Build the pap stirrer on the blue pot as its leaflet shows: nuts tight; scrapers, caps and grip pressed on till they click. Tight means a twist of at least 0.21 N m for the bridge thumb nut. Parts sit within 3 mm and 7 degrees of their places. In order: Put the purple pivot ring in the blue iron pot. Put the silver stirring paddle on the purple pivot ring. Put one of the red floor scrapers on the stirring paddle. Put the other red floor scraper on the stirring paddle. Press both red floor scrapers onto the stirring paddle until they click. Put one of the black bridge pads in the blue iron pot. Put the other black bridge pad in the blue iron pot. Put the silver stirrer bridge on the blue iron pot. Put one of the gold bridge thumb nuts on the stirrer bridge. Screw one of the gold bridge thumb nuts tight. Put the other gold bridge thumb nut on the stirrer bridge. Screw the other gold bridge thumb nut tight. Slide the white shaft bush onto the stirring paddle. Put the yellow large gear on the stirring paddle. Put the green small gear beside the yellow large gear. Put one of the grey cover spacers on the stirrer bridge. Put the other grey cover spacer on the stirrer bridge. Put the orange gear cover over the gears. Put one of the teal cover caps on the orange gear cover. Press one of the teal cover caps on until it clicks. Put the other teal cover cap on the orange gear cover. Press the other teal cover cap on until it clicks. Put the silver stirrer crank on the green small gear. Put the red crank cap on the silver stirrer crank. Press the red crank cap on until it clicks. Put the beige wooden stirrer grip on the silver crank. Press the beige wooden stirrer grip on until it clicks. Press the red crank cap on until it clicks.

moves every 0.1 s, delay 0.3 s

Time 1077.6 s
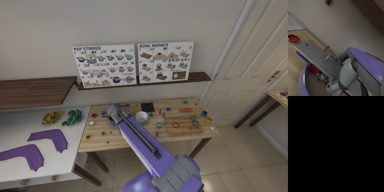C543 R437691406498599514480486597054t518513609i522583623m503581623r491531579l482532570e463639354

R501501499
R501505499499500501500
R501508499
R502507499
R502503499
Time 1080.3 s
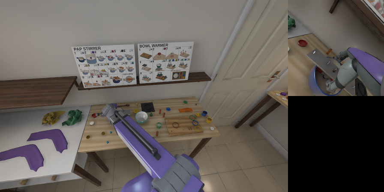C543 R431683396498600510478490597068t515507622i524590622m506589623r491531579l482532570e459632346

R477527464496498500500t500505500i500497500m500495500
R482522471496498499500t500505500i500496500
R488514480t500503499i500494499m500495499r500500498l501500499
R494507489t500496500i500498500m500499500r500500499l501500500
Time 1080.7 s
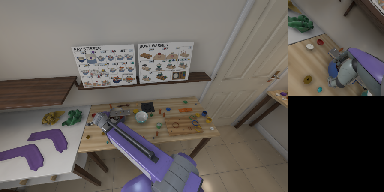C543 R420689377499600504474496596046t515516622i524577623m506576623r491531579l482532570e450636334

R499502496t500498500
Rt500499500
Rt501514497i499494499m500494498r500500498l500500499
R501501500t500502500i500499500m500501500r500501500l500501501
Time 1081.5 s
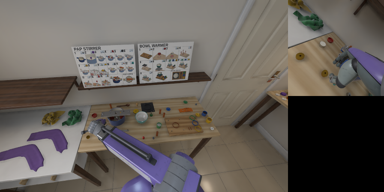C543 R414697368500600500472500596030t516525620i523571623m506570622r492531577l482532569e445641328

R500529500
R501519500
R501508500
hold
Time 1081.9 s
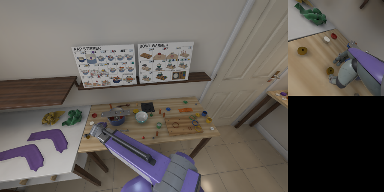C543 R413710368500600500471500596037t515521622i524573623m506574623r491532579l482533571e444651329

hold
Rt500504500i500497500m500497500
R502500501t500505499i500499500m500498500r500500499
Rt501516496i499493499m500493498r500499496l501499498
R501499501500501501500t502526491i499488498m500488496l501499496
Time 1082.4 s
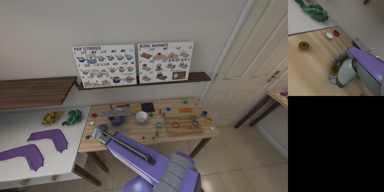C543 R413715368500600500471501596037t515521622i524573623m506574623r492532579l482533571e444656329

R501499500t502521493r500499496l502499496
Rt500507498i500494499m500495499r500499496l502500496
Rt500498501i500498500m500499501r500499496l502500496
Rt500501500i499497500m500499500r500499496l501499496
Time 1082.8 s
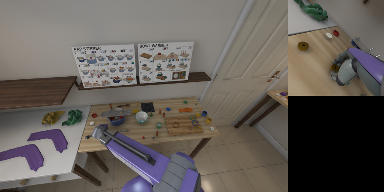C543 R413715368500600499472500596020t516533620i523569623m506568621r492531576l482532568e444656330

Rr500499496l501499496
Rt501506498i499496499m500497499r500499496l500499496
Rr500499496l500500497
R501496500r500499496l500500497
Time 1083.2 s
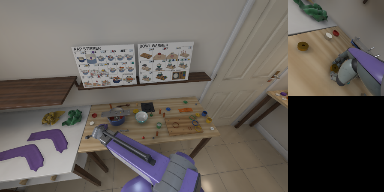C543 R414715368500600500472500596022t515531621i523568623m507568622r492530572l484531562e444656329

R501492500t501506499r500500496
R501486500r500500496
R501481500
R501480501
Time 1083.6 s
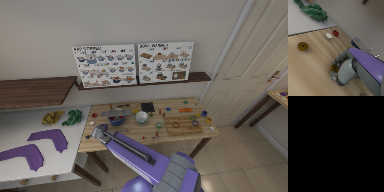C543 R414714368500600500472500596021t516531620i523568622m507567622r492528567l483531558e444655329

R501481501
R501488500
hold
R501499500
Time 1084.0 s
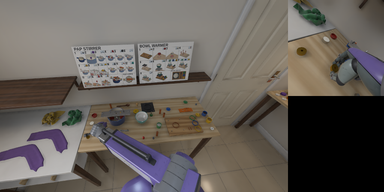C543 R414707368500600500472500596021t516531621i523568622m507567622r492528565l483530557e445650329

hold
R501497500
R501488500
R502477502501499500500
R508472509501494500500
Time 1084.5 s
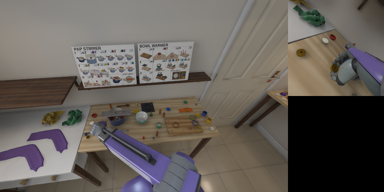C543 R414705368500600500472500596021t516531621i523568622m507567622r492528565l483530557e445648329

R514471517500489500500
R519478524500484500500
R522484528500482500500
R524488528500481500500
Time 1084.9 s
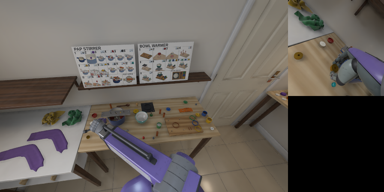C543 R416696371500600500467500594021t516531621i523568622m507567622r492528565l483530557e447641330

R525489527500481500500
R526488527501481500500
R527488527501482500500
R528489525500482500500
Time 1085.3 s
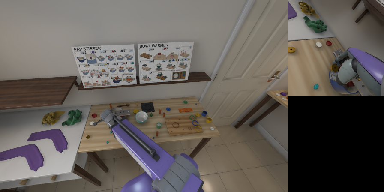C543 R424690382500600500443500582021t516531621i523568622m507567622r492528565l483530557e458635342

R530490523500481500500
R531490521500481500500
R532491520500481500500
R532493519500481500500
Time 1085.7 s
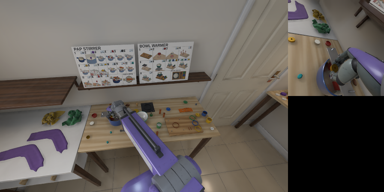C543 R435685393500600500424500564021t516531621i523568622m507567622r492528565l483530557e471632355

R533494518500481500500
R533496516500481500500
R533498515500481499500
R533499513500482499500
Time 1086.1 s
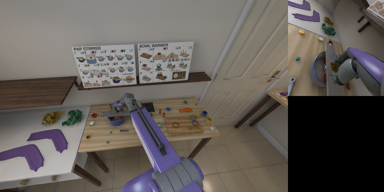C543 R448682402500600500409500541021t516531621i523568622m507567622r492528565l483530557e484629369

R531501512500484500500t501507498r500501497
R522508508500488500500
R512514504500493499500
R505510501
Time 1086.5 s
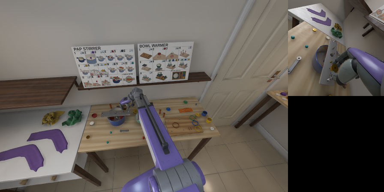C543 R461681408500600501401500515021t516531621i523568622m507567622r492528565l483530557e495629381

R502504500
hold
hold
hold
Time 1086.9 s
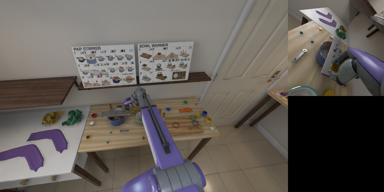C543 R466686409500600501400500506021t516532621i523568622m507567622r492529564l483530557e500632387

hold
hold
hold
R500499499
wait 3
R501500500
R502501501500500501500
R502503501
R501504500
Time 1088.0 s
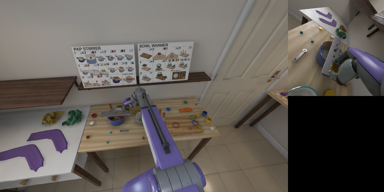C543 R466686409500600501400500506021t516532621i523568622m507567622r492529564l483530557e500632387

R501504500
R501504500
R501504500
R500504499
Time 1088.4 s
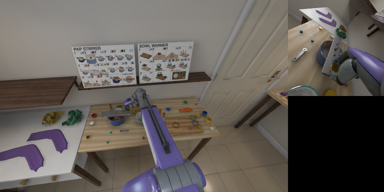C543 R466687410500600501400500506021t516532621i523568622m507567622r492529564l483530557e500634387

hold
hold
hold
R501502499t501512496i500495499m499495499r499500499
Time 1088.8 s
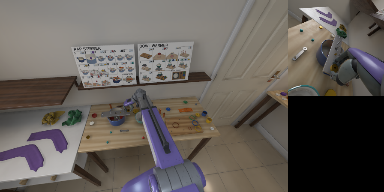C543 R466690410500600501400500506021t516531621i523568622m507567622r492529564l483530557e500635387

R501504500500503500500t501513495i500494499
R501503500500520500500
R501501499499538500500t502513495i499493499m500494498
R500499499500547500500
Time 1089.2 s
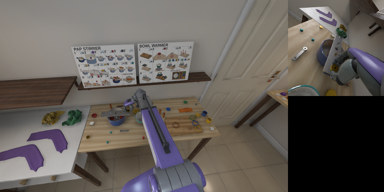C543 R466690410500600501400500507021t516532621i523568622m506567622r492529564l483530557e500636387

R500499499501549500500
R500499499501550500500
R500499500501550500500
R500499500501549499500
